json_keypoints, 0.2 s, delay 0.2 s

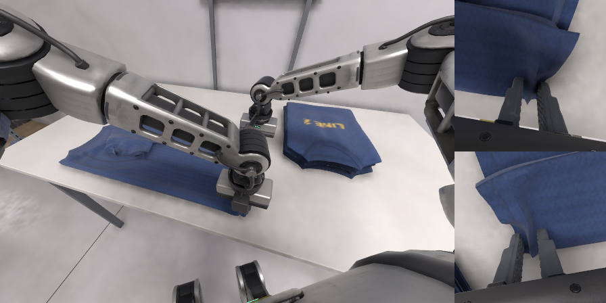R 483 -214 17, 0 0 -100, 51 86 1, 19. L 275 -97 17, 0 0 -100, -50 -86 0, 18. Base. Head -14 46. Camera 117 -19 403, 68 -17 -72, -25 -97 0
{"right": {"points": [482.3, -214.1, 136.8, 472.8, -230.1, 16.7, 492.6, -197.0, 16.9]}, "left": {"points": [274.8, -96.6, 136.6, 265.4, -113.5, 16.6, 284.7, -80.4, 16.5]}, "base": [0.0, 0.0, 0.000], "head": [-0.248, 0.800]}

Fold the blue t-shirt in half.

{"right": {"points": [479.8, -218.3, 132.4, 471.8, -231.8, 12.3, 487.7, -204.7, 12.4]}, "left": {"points": [271.9, -100.5, 132.6, 263.7, -114.1, 12.7, 279.3, -87.3, 12.6]}, "head": [-0.248, 0.797]}
